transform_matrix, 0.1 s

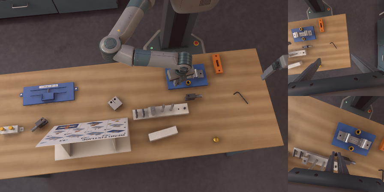R 536 -164 133, 1 0 -100, -18 98 0, 12. L 644 249 376, 0 0 -100, 0 100 0, 128. Base. Camera 1017 -410 1413, -32 4 -95, 12 99 0
right matrix: -0.984 -0.179 0.013 0.536 -0.179 0.984 0.003 -0.164 -0.014 0.000 -1.000 0.133; gripper: 0.012
left matrix: -1.000 0.000 -0.003 0.644 0.000 1.000 0.000 0.249 0.003 0.000 -1.000 0.376; gripper: 0.128
base: 0.000 0.000 0.000

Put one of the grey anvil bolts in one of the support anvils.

right matrix: -0.784 -0.620 0.001 0.490 -0.620 0.784 0.008 -0.164 -0.005 0.005 -1.000 0.116; gripper: 0.000
